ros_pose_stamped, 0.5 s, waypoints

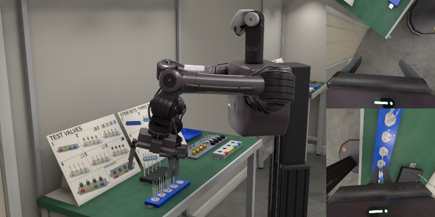R 374 -20 879, 0 0 -100, 92 -39 0, 12. L 500 384 1061, 23 -14 -96, -96 12 -25, 110. Base. Camera 571 1554 1519, -10 -97 -22, -99 10 -2
right_pose: {position: {x: 0.3743, y: -0.0200, z: 0.8792}, orientation: {x: 0.834, y: 0.552, z: 0.000, w: 0.000}}
right_gripper: {position: 0.0116}
left_pose: {position: {x: 0.4997, y: 0.3844, z: 1.0606}, orientation: {x: -0.649, y: 0.748, z: -0.131, w: 0.040}}
left_gripper: {position: 0.1100}
base: {forward: 0.0000, left: 0.0000, turn_left: 0.000}

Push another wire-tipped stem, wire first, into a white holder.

right_pose: {position: {x: 0.3904, y: -0.0376, z: 0.9115}, orientation: {x: 0.834, y: 0.552, z: 0.000, w: 0.000}}
left_pose: {position: {x: 0.4996, y: 0.3847, z: 1.0604}, orientation: {x: -0.649, y: 0.748, z: -0.130, w: 0.040}}
base: {forward: -0.0001, left: 0.0000, turn_left: 0.000}
